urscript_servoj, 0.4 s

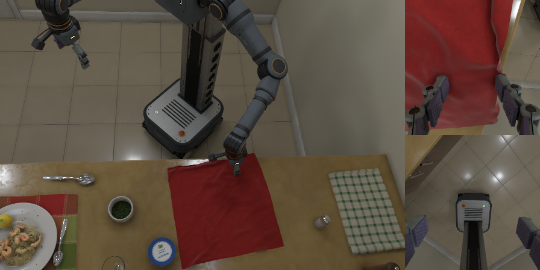R joints 106 -23 11 7 -115 25, 606 26 406, 0 0 -100, 0 -100 0, 106. L joints -4 67 80 61 -89 -45, 369 591 18, -15 9 -98, -60 -80 2, 62. Torso joints 808. Camera 918 759 1295, -39 -24 -89, -66 75 8
servoj([1.8474, -0.3993, 0.1897, 0.1173, -2.0140, 0.4352]) # right
rq_move(0) # right
servoj([-0.0762, 1.1685, 1.3958, 1.0712, -1.5570, -0.7937]) # left
rq_move(105) # left
set_torso([0.808])

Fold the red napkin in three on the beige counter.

servoj([1.8493, -0.3982, 0.1880, 0.1181, -2.0143, 0.4344]) # right
servoj([-0.0913, 1.2180, 1.4289, 1.1267, -1.5696, -0.7668]) # left
rq_move(106) # left
